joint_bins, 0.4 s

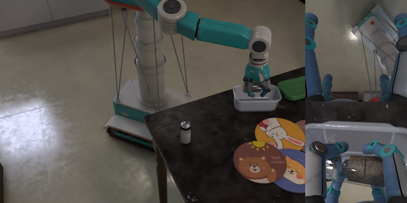R joints 64 39 -51 41 -108 78 30, 624 -373 813, 9 4 -99, -94 34 -7, 30, tips 0 -24 123, 20 0 122, 0 19 123, -18 0 122. L joints 101 18 -67 80 -82 97 -7, 417 -45 1043, 0 0 -100, 0 -100 0, 126, tips 0 73 123, 73 0 123, 0 -73 123, -73 0 123. Torso joints 427. Camera 723 -1307 1611, -35 64 -68, 90 44 -6

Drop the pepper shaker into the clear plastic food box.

128 126 128 124 128 126 126 59 128 128 128 128 128 128 128 128 128 128 128 128 128 128 128 128 128 128 128 255 128 128 128 128 128 128 128 128 128 128 128 128 128
